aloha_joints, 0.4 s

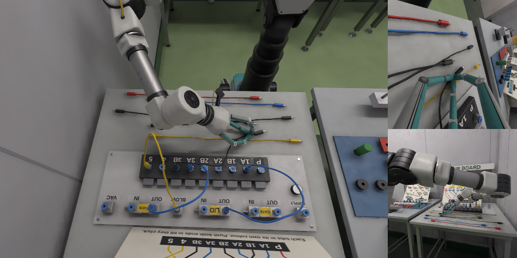R joints 58 71 -75 95 -54 61 143, 479 -196 12, -3 72 -69, 77 46 45, 0, tips 0 -2 200, 3 5 201, -5 6 201. Torso joints 304. Base. Camera 762 -381 654, -43 0 -90, 3 100 -1
[1.012, 1.246, -1.312, 1.660, -0.944, 1.070, 2.501, 0.00, 0.000, -0.002, 0.200, 0.003, 0.005, 0.201, -0.005, 0.006, 0.201, 0.304, 0.000, 0.000, 0.000]

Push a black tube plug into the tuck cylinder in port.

[1.041, 1.266, -1.295, 1.682, -0.943, 1.101, 2.535, 0.08, 0.000, 0.010, 0.195, -0.010, -0.006, 0.194, 0.009, -0.006, 0.194, 0.304, 0.000, 0.000, 0.000]
